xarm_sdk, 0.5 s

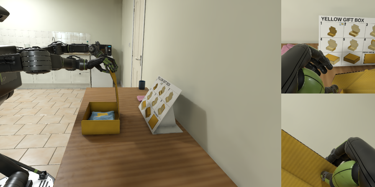R 630 8 335, 79 1 -62, 62 1 79, 0, tips 15 39 124, 21 54 125, 4 52 126, -12 52 122, -28 56 110. L 641 248 300, 13 -66 -74, -98 -19 0, 32, tips 15 -23 124, 21 -70 125, 4 -70 125, -13 -70 122, -27 -73 109. Base. Camera 593 -999 511, 21 93 -29, 98 -20 5
right.set_servo_cartesian([630.1, 7.8, 334.9, 128.0, 0.1, 91.1])
right.set_gripper_position(0)
right.move_thumb(15.0, 38.8, 123.7)
right.move_index(20.9, 53.7, 124.6)
right.move_middle(4.3, 51.5, 125.9)
right.move_ring(-12.4, 52.4, 121.9)
right.move_little(-28.1, 56.4, 109.9)
left.set_servo_cartesian([641.2, 248.4, 299.8, -179.8, -41.9, -79.2])
left.set_gripper_position(280)
left.move_thumb(14.7, -23.4, 124.3)
left.move_index(20.8, -70.2, 125.1)
left.move_middle(3.8, -69.7, 125.2)
left.move_ring(-12.7, -70.4, 121.7)
left.move_little(-27.2, -72.9, 109.0)
base.move(0.0, 0.0, 0.0)

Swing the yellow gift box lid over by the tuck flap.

right.set_servo_cartesian([618.0, 6.8, 288.7, 108.9, 0.0, 90.6])
right.move_thumb(16.5, 51.4, 119.1)
right.move_index(20.4, 47.6, 122.2)
right.move_middle(4.8, 46.3, 122.9)
right.move_ring(-12.5, 50.3, 121.2)
right.move_little(-27.7, 53.0, 109.6)
left.set_servo_cartesian([643.5, 248.4, 298.7, -180.0, -41.9, -79.1])
left.set_gripper_position(281)
left.move_thumb(14.9, -23.6, 124.8)
left.move_index(20.7, -70.6, 125.3)
left.move_middle(4.1, -70.5, 125.2)
left.move_ring(-12.4, -69.7, 121.6)
left.move_little(-27.1, -72.9, 108.9)
base.move(0.1, 0.1, 0.0)
